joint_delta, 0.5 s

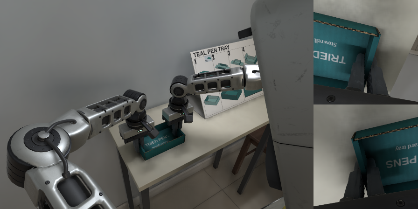R joints 114 9 -120 74 121 -74 47, 503 -36 17, 0 0 -100, -13 99 0, 6. L joints 115 28 -118 90 113 -75 61, 482 131 16, 0 0 -100, -13 99 0, 6. Torso joints 229. Base. Camera 38 241 529, 76 -31 -58, -39 -92 -1

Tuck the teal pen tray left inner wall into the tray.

R560506523491541437485544 L559507533496541428499543 T501 B500500500
